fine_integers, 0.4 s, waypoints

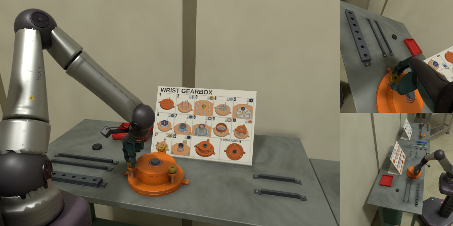R 430 -67 89, 0 0 -100, 76 65 0, 22, tips 15 28 124, 24 64 125, 6 64 125, -10 40 59, -21 40 54. Base. Camera -298 -445 586, 89 29 -36, 30 -95 -1
42974,-6670,8919,13195,28503,-36,2170,1508,2763,12413,2350,6449,12491,634,6418,12450,-965,4002,5915,-2128,4046,5370,0,0,0

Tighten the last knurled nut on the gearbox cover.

42908,-6696,9014,18451,25390,38,2821,1463,2381,12424,2450,6744,12484,636,6730,12445,-965,4002,6015,-2128,3946,5470,-8,19,1
